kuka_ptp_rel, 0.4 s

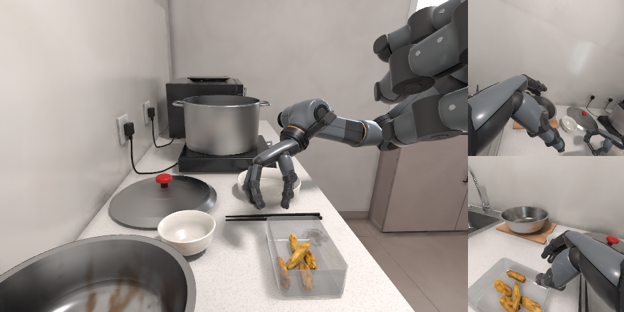R joints 16 28 -14 98 -131 57 -156, 579 -59 108, 0 55 -84, 100 8 6, 33, tips 17 22 124, 26 71 125, 6 72 125, -15 72 121. L joints 9 34 26 129 74 -76 44, 533 276 361, 21 -82 -53, -98 -13 -18, 96, tips 17 13 122, 29 -106 124, 6 -107 125, -18 -107 121. Torso joints 731. Camera 681 422 371, -5 -94 -33, -100 5 1

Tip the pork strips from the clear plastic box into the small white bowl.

R: PTP_REL {A1 0.56, A2 0.65, A3 -0.95, A4 -0.43, A5 -0.10, A6 -0.59, A7 0.52}
R: GRIP(33.2)
L: PTP_REL {A1 0.06, A2 0.03, A3 -0.03, A4 -0.05, A5 -0.02, A6 0.00, A7 0.03}
